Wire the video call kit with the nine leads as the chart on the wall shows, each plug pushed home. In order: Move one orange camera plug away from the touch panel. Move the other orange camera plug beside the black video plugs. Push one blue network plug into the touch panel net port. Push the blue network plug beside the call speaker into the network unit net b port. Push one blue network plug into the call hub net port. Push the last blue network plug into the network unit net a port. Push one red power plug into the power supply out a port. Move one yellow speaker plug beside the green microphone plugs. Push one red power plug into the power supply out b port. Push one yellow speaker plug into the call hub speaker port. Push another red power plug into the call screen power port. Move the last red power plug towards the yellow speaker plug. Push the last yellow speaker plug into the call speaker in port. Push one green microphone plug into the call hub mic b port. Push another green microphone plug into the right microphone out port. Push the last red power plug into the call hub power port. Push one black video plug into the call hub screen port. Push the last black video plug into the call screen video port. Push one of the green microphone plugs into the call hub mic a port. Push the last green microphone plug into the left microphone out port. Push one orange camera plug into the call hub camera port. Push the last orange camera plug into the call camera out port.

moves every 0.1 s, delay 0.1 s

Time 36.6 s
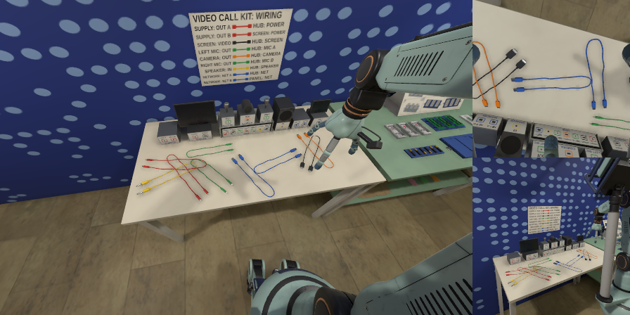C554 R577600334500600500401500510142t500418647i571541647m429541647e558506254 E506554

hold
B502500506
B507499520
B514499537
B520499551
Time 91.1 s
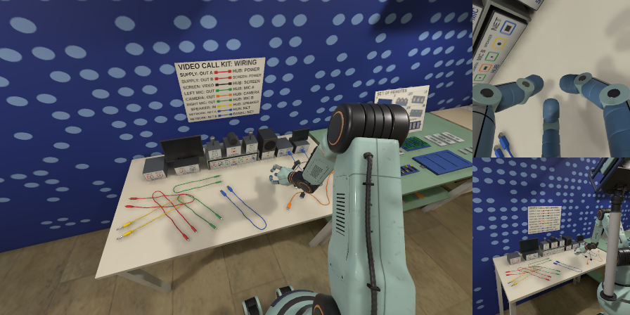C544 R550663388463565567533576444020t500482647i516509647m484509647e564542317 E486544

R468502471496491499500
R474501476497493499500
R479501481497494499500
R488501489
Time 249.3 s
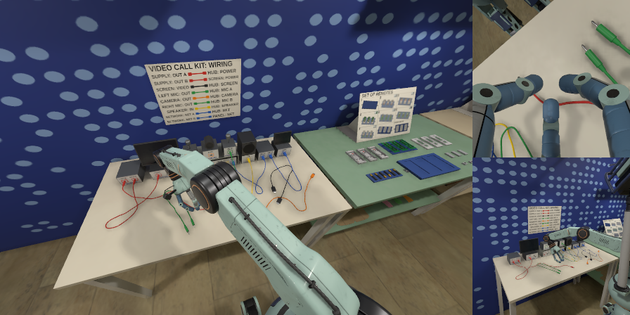C544 R456657338543578454446563557020t500482647i516509647m484509647e487580309 E486544

B500472500
B500474500
B500475500
B500478500
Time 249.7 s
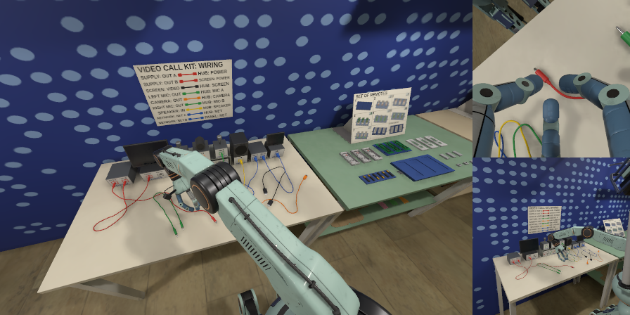C544 R456657338543578454447563557020t500482647i516509647m484509647e487580309 E486544

B500480500
B500483500
B500485500
B500488500
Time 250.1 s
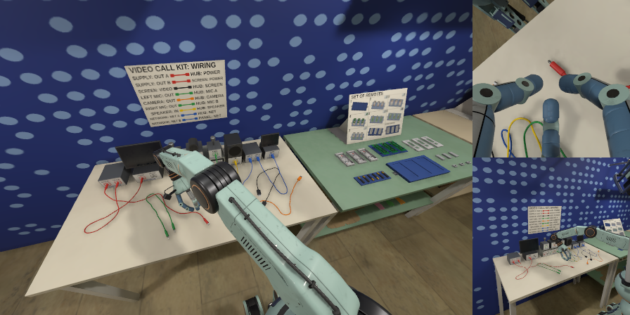C544 R456657338543578454446563557020t500482647i516509647m484509647e488580309 E486544

B501490500
B501493500
B500495500
hold
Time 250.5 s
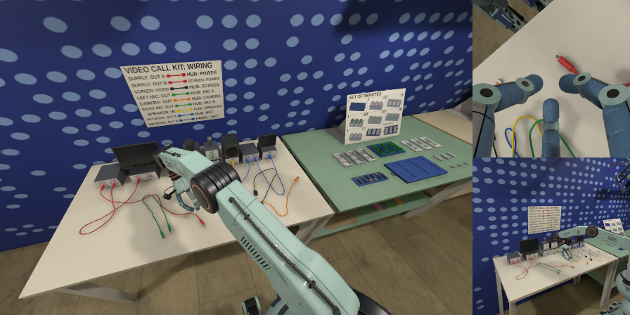C544 R456657338543578454446563557020t500482647i516509647m484509647e488580309 E486544

hold
hold
hold
hold
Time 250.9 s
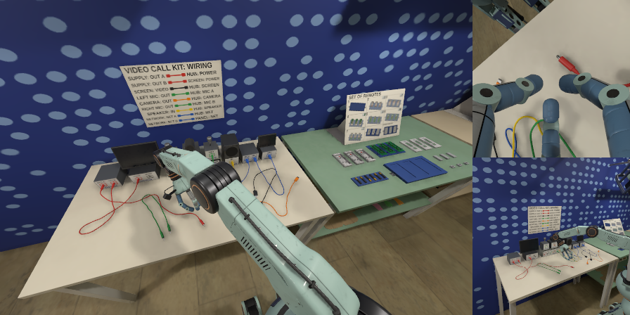C544 R456657338543578454447563557020t500482647i516509647m484509647e489580309 E486544

hold
R503513492
R506525486
R505528487500499500500
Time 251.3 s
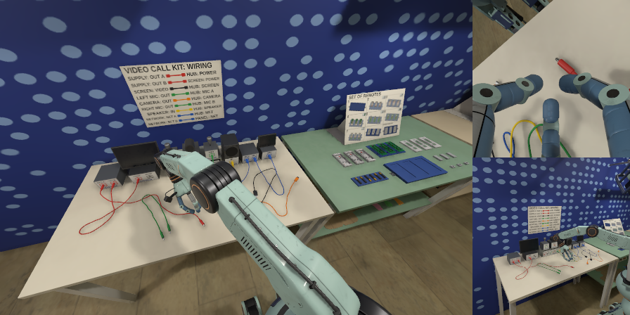C544 R457661336543578454447563556020t500482647i516509647m484509647e489579309 E486544

R503527492
R501525497
R501522500
R501517500
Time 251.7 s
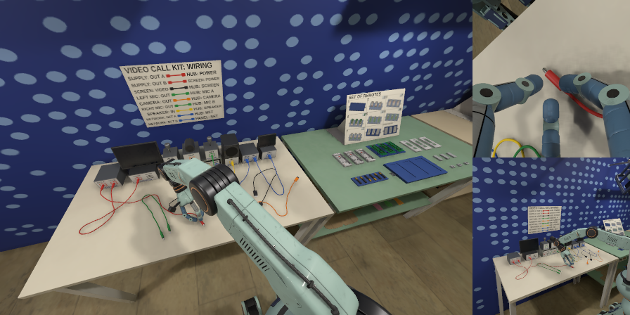C544 R458672333544578454446563556020t500482647i516509647m484509647e488582309 E486544

R500512500
R499506500
R500503500
Ri501503501m501503501
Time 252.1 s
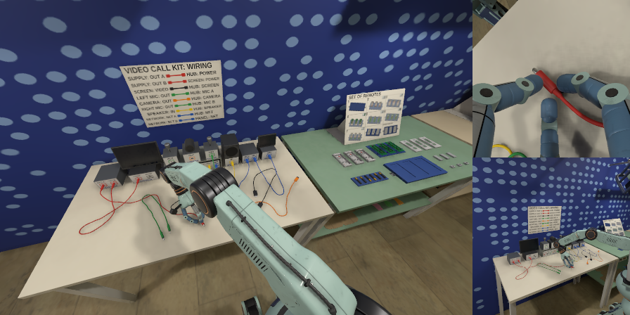C544 R458676333543578455446563556018t500482647i515506646m484506646e487586310 E486544

Ri501504501m501504501
Rt500505500i491498500m508498501
Ri484494492m516494492
Ri486494492m514495492
Ri490496493m511496492
Rt500501499i493499496m508499495
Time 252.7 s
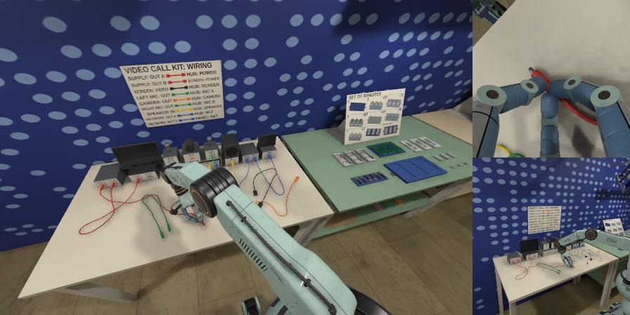C544 R459677333543578455446563556003t500486647i507502643m493502643e487586310 E486544

hold
Rt500502498
Rm507499496
hold
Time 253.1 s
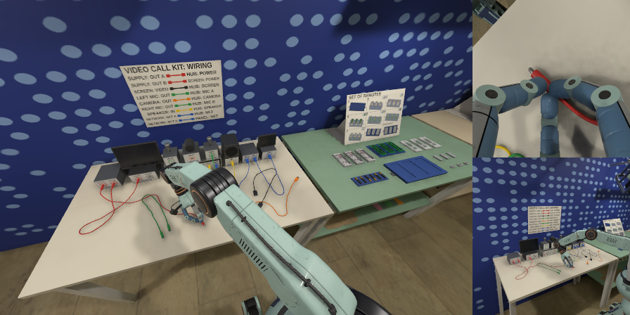C544 R459677333543578455446563556003t500487646i507502643m492502643e487586310 E486544

Rt500501500
hold
hold
R500494500
R500487500
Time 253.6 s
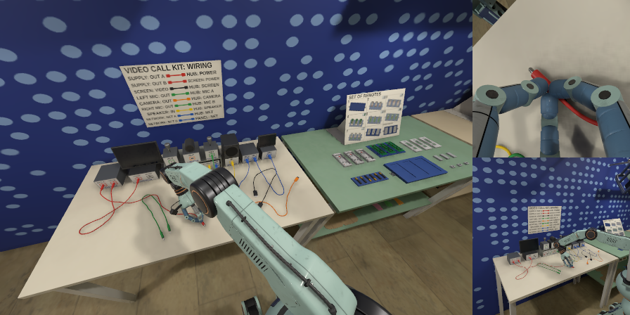C544 R459677333543578455446563556002t500488646i507502643m492502643e487586310 E486544

R500478500
R500474499
R500482500
R500493500
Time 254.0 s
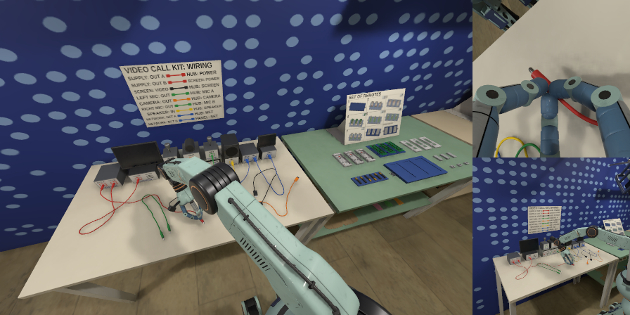C544 R458668333543578455446563556002t500488646i507502643m492502643e488579309 E486544

hold
hold
R493494507503493504500
R485488514506485510500
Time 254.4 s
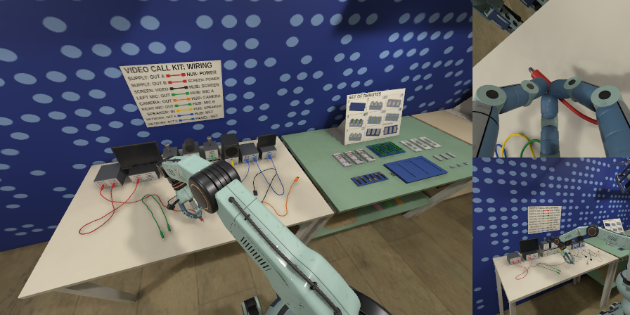C544 R458666333543578455446563556002t500488646i507502643m492502643e488578309 E486544

R480490517507478513500
R478494519507472513500
R479498519506469512500
R480499518506468511500
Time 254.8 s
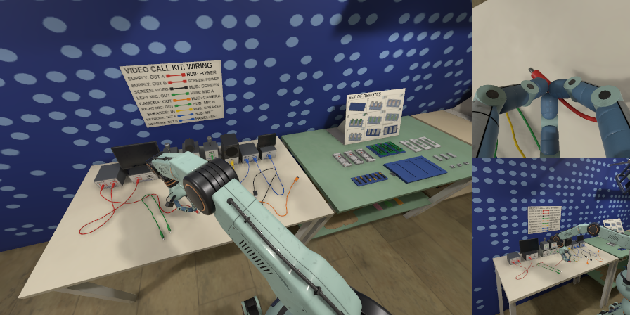C544 R450663340540588475421547540002t500488646i507502643m492502643e487573305 E486544

R483499516506468508500
R483499515505467507500
R484500514505467505500
R485500514505466504500
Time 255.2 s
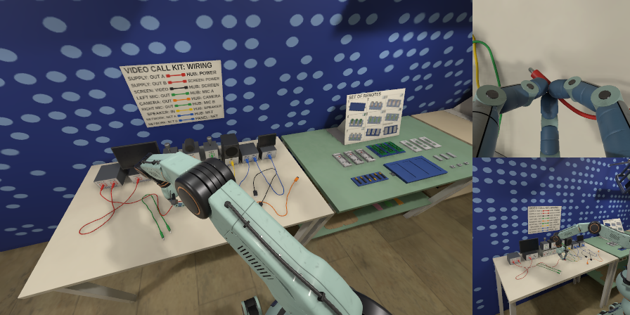C544 R442663349533594500406533499002t500488646i507502643m492502643e485568301 E486544

R484499514505466502500
R484500515505466501500
R484501515504466500500
R485500514504467499500
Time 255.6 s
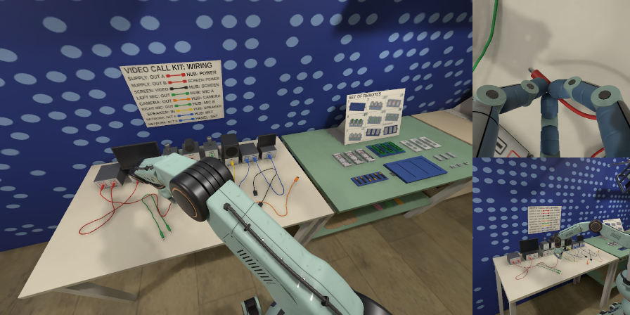C544 R435663356524595522417532454002t500488646i507502643m492502643e484565298 E486544

R485500514505467498500
R485501515506467497500
R484501516506467496500
R483502516506467495500
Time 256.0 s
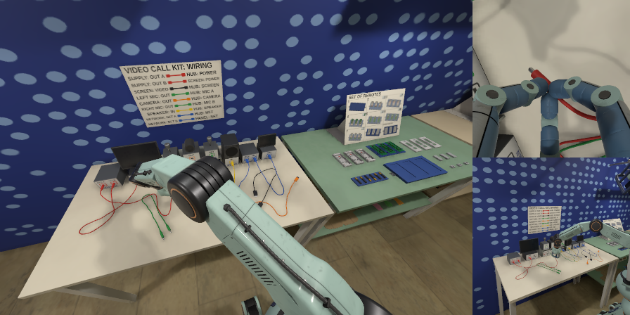C544 R428663363512592538451538422002t500488646i507502643m492502643e484564297 E486544

R483503518507467495500
R482504520508468495500
R482507525509470495500
R483510530509472495500
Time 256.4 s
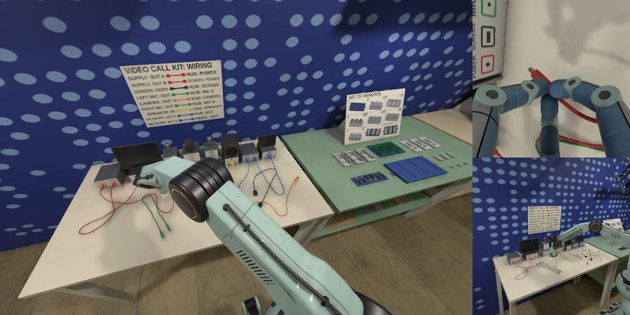C544 R420664371497587549497549413002t500488646i507502643m492502643e484566298 E486544

R488511531508483498500
R494511528505495502500
R498507517503500503500
R500503506
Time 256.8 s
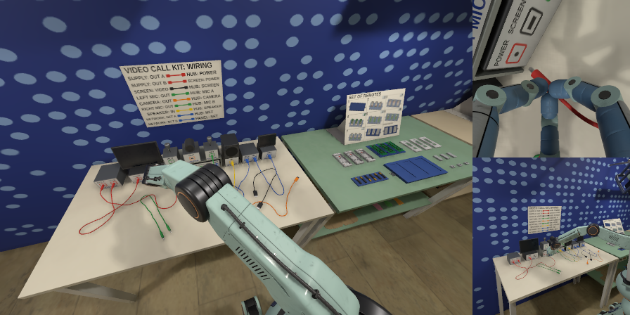C544 R414668383486582556522557421002t500488646i507502643m492502643e483575302 E486544

hold
hold
R497501505
R495501509
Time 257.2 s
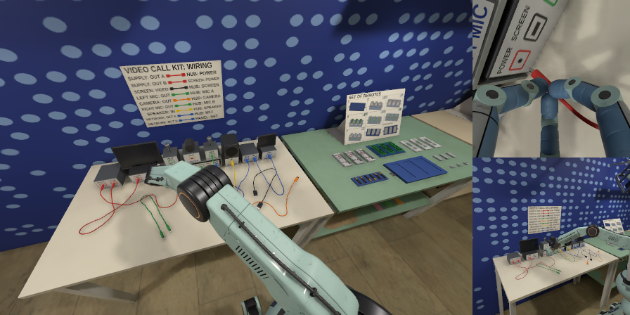C544 R414669385485581557521559422002t500488646i507502643m492502643e484576303 E486544

R497501508
R498500505
R499500503
R499500504
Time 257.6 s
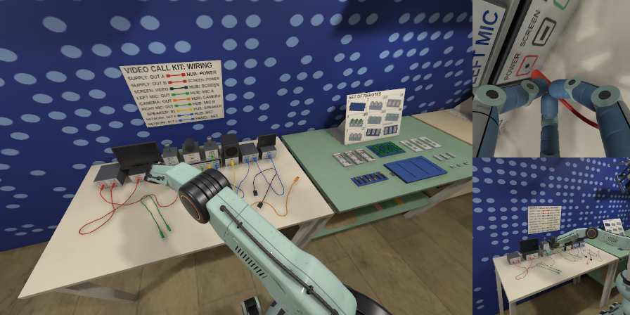C544 R412669388485581557520559422002t500488646i507502643m492502643e483581304 E486544

R499500504
R499500504
hold
hold
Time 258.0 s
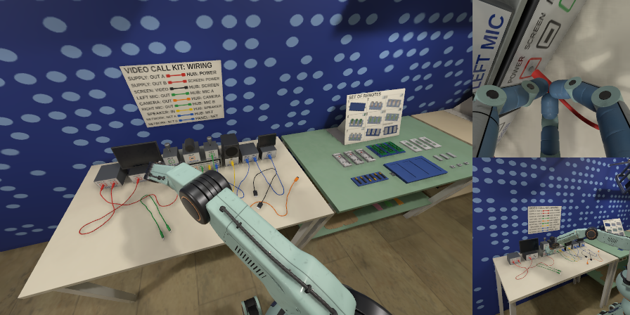C544 R412669389485581557520559422002t500488646i507503643m492503643e483583304 E486544

hold
R501501501507500502500
R502501500514500503500
R501501498517500504500
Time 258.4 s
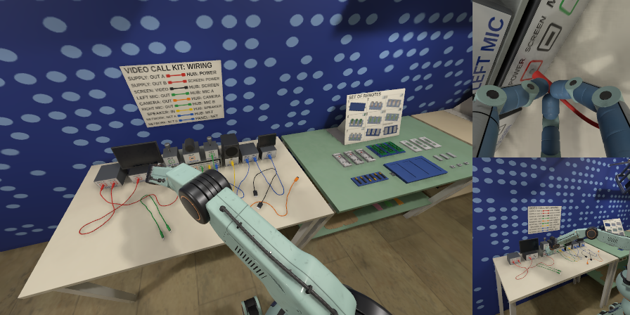C544 R412669390484577562519564426003t500488646i507503643m492504643e483582304 E486544

R500502498517500505500
R500502499517500504500
R500501500517500504500
R499501500518500505500
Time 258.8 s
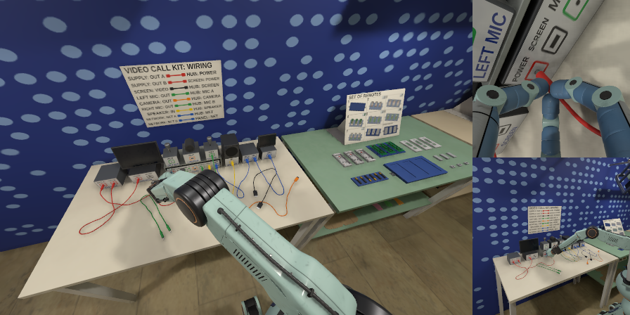C544 R412669389480558579515582444003t500488646i507503643m492504643e481579301 E486544

R499502501517500505500
R499501503510500503500
R498500506504500501500
R497499510t500498501
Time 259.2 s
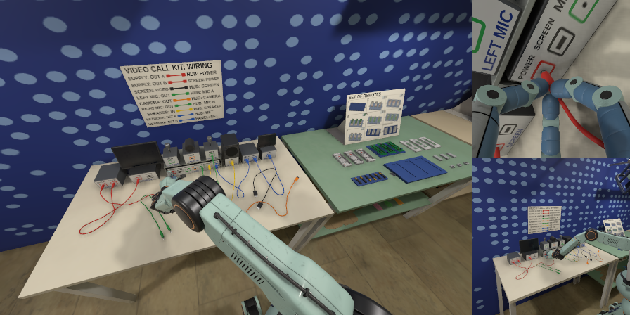C544 R412670389477541588510591460004t500488646i508504643m492504643e479584300 E486544

R497499513
R498500514
R498500514
R498500514
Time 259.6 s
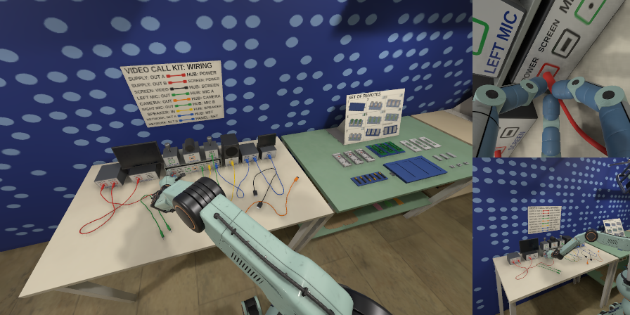C544 R411669392477541588511591460006t500486646i508505642m492505643e479585302 E486544

R498500513
R500500508
R501501503
R501502500
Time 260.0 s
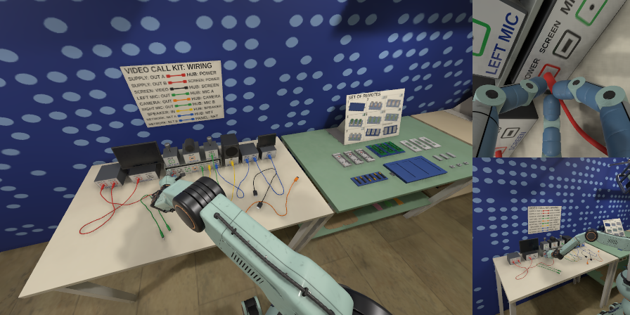C544 R411669391477541588511591460006t500486647i508505642m491505643e479585301 E486544

R501501499
Ri493498497m509498496
R501500500
hold
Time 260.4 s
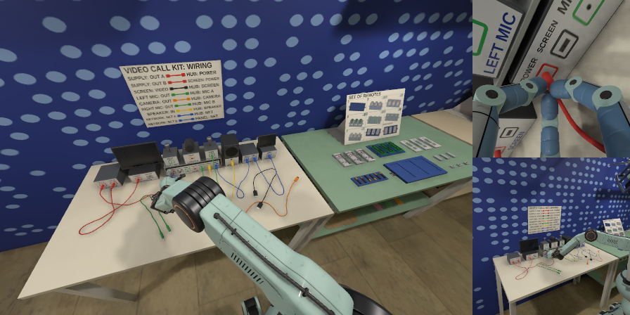C544 R412670390477541588510591461005t500486647i508503643m491503643e479584300 E486544

Rm508499496
Rt500496500i509507504m492507504
Ri510508504m491508504
Ri512509505m490508505
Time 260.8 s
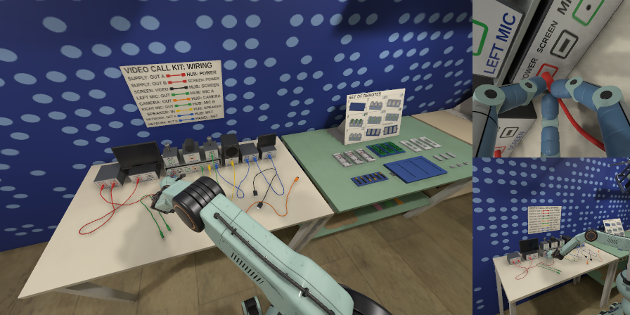C544 R412669390477540589510591461010t500484647i510505644m489505644e479584300 E486544

R500499498i505503502m495503502
R501497495i500499500m500499500
R505489488498499499500
R511481480496500498500
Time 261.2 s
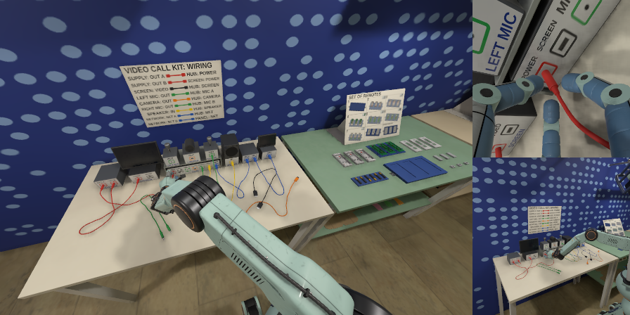C544 R412669388477541588511591460022t500482647i517510647m483510647e479583300 E486544

R524480473494508500500
R537483470493516504500m501500500
R545487470493523507500
R549489470493529508500
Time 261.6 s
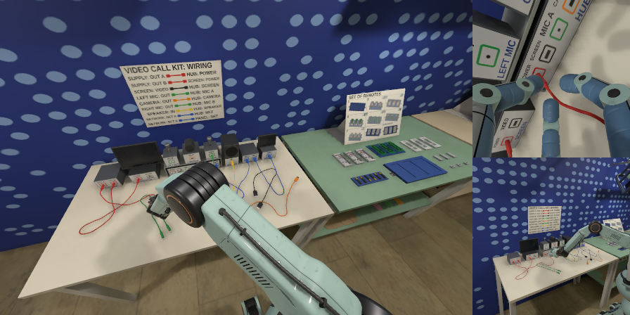C544 R425661377489548587501588452020t500482647i516509647m484509647e482567296 E486544

R549491472493533509500
R546493475495534510500
R543495479496535510500
R541496482497535509500
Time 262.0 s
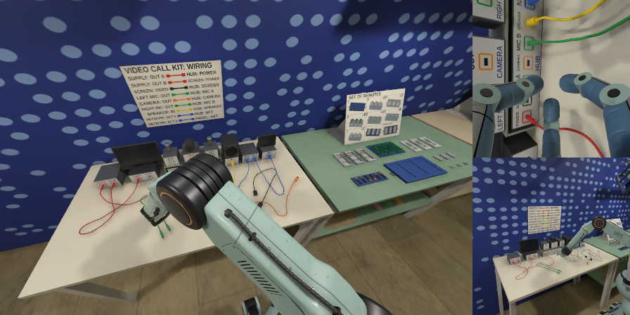C544 R446657365520555581465581453020t500482647i516509647m484509647e484556291 E486544

R538495485498535508500
R536496489498535508500
R535497492498535508500
R534497495498535508500
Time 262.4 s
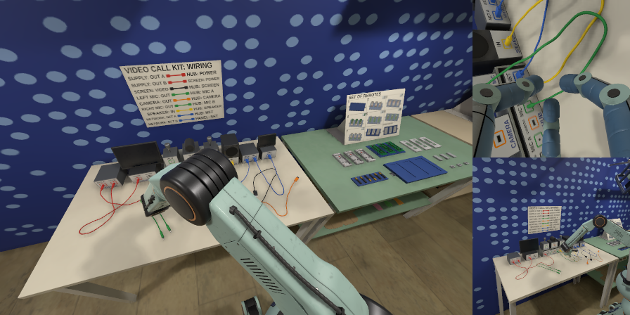C544 R464655359549562561436573477020t500482647i516509647m484509647e486554292 E486544

R534497498498535508500
R533498502498534507500
R532499507498534507500
R531500510498534507500
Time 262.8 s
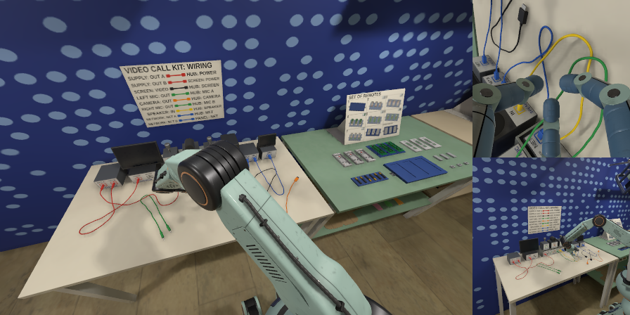C544 R479654358565570529424564512020t500482647i516509647m484509647e491554298 E486544

R530501511498534507500
R530502512498534506500
R531503513498534506500
R533505514497533507500
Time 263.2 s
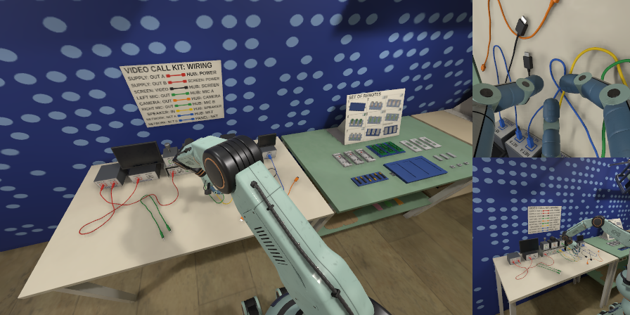C544 R492655362563577494434558548020t500482647i516509647m484509647e499559309 E486544

R534506515496533507500
R535508516496533507500
R537509518496534507500
R539509518496533507500
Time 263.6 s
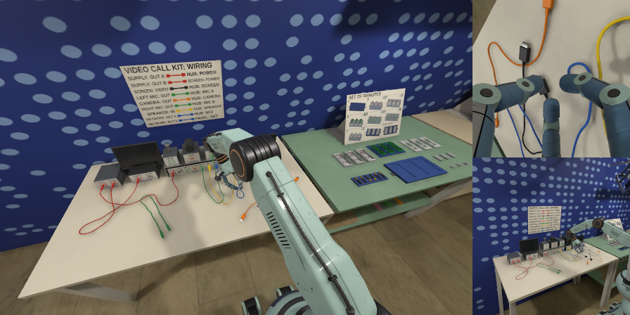C544 R506658367543582461460555573020t500482647i516509647m484509647e512566321 E486544

R540510519496531508500
R540511519495529508500
R537511518493523506500
R529509514493515503500
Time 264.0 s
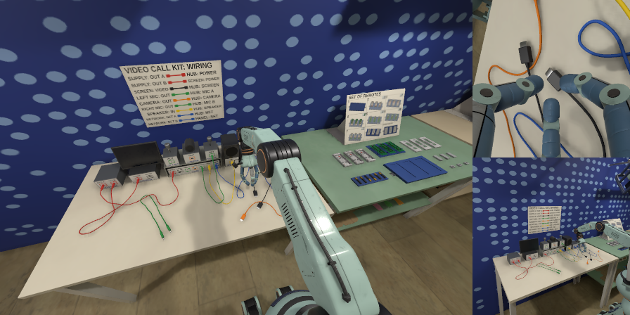C544 R523662375511581442489559580020t500482647i516509647m484509647e531577332 E486544

R516506507495508502500
hold
R500500500
hold
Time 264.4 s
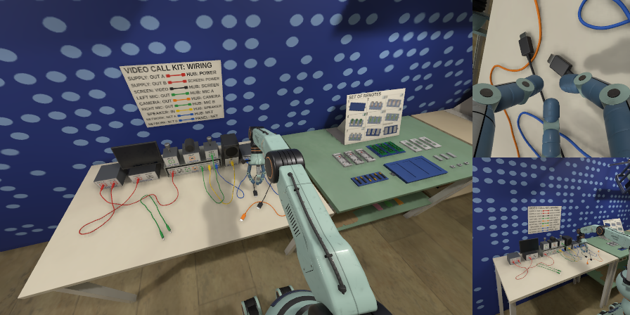C544 R528664378503578437496563577020t500482647i516509647m484509647e539589336 E486544

hold
R496508495500499499500
R493515491500498499500
R494518492500497500500
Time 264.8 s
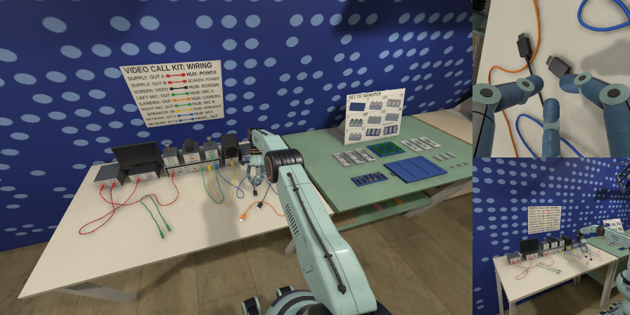C544 R527667377504577437496563577020t500482647i516509647m484509647e538589335 E486544

R497518496
R499517499501498500500
R499514500501497500500
R499511500
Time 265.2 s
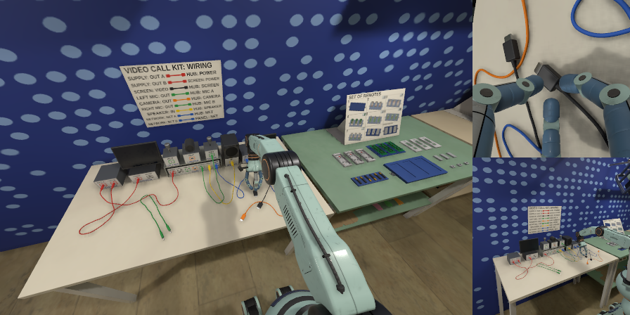C544 R526674375506578438493563577020t500482647i516509647m484509647e536591335 E486544

R500508500
R500505500
Ri500503501
Ri500504501m499504501
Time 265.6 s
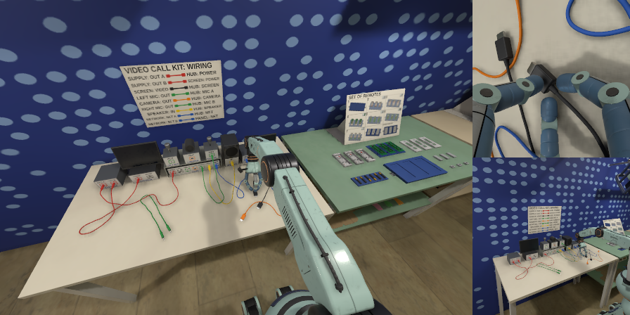C544 R526676375507578438492563578017t500482647i516506646m485506646e536593336 E486544

Ri500505501m499505501
Rt500504500i490498499m510497499
Ri484494491m516494491
Ri487495492m514495492
Ri490496493m510496493
Rt500502500i491498495m509498495
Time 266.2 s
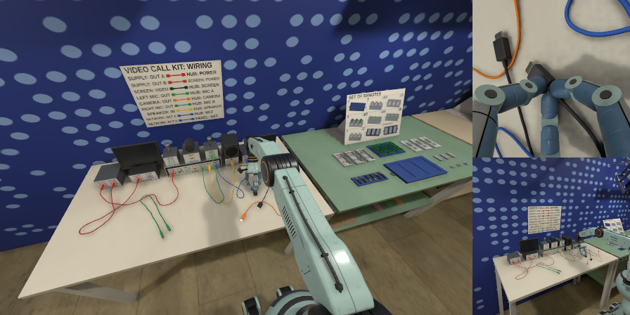C544 R526677375507578438492563578005t500485647i508502642m492502643e536593335 E486544

Rt500503499i490498495m510498495
Rt500504499
Rt500505498i489497494m511497494
Rt500505498
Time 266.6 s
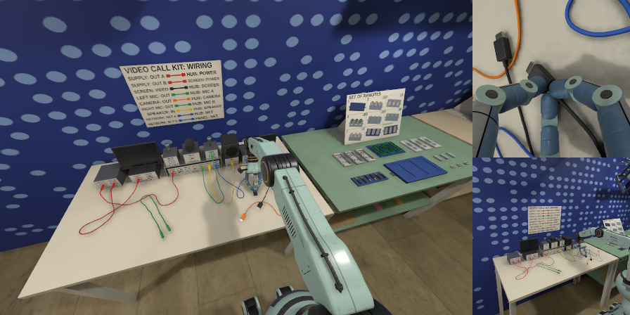C544 R526677375507578438492563577004t500486647i508502642m492502642e536593336 E486544

hold
Rt500499500
Rt500498500
Rt500497500
R500499500
R500494500t500500501
R500487500t500503500
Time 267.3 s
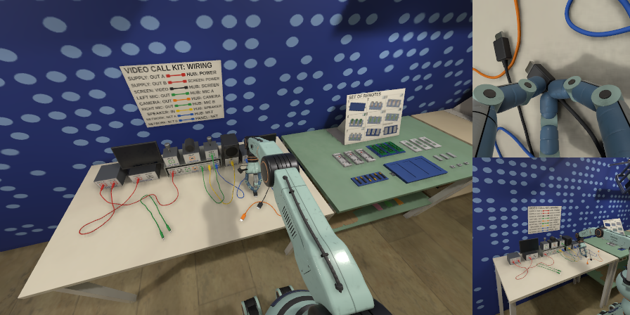C544 R526677375507578438492563578004t500485646i507501642m493501642e536593335 E486544

R500478500
R500474500
R500482500
R500493500t500501499
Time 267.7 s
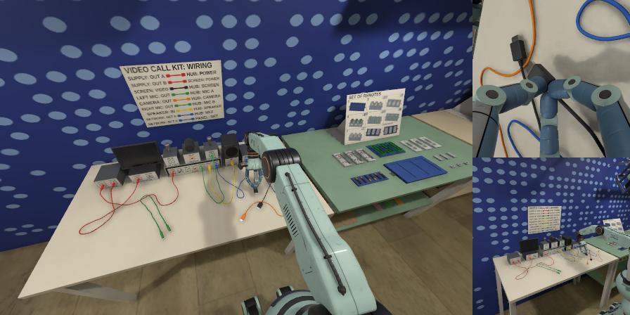C544 R526668375507578438492562578003t500486647i507501642m493501642e536586335 E486544

Rt500502499
hold
R500499498499501500500t500503498
R495494490499503500500t500504498
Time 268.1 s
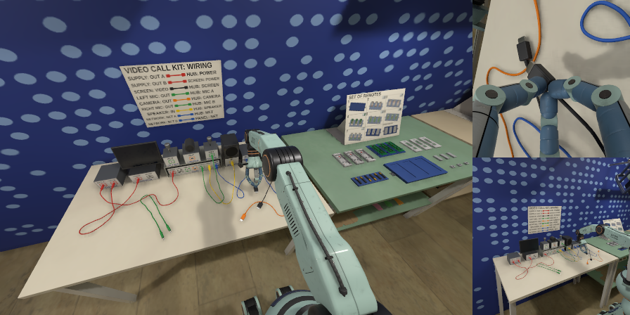C544 R526667375507578438492563578003t500486647i507501642m493501642e536585335 E486544

R490489481498507501500
R482489468498514502500
R476493459498521502500
R468494458499527501500
